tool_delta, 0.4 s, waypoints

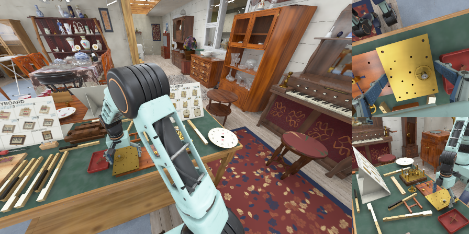R -281 579 405, 0 100 0, -95 0 -32, 138. Base. Camera 603, 0 58 81, 100 0 0

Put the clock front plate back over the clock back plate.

R500500501500500500478 B500500500
